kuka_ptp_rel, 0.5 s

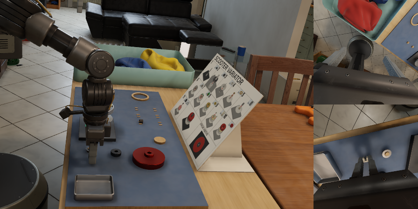R joints 40 110 -71 93 -60 14 100, 197 -738 29, 0 1 -100, 35 94 1, 15. L joints 150 -3 -113 102 -47 53 -156, 386 -28 324, 0 0 -100, 0 -100 0, 110. Torso joints 596. Base. Camera -190 -1580 623, 52 75 -40, 85 -52 13

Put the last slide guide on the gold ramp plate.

R: PTP_REL {A1 -1.18, A2 3.12, A3 6.64, A4 1.03, A5 -5.63, A6 2.48, A7 -0.65}
R: GRIP(12.9)
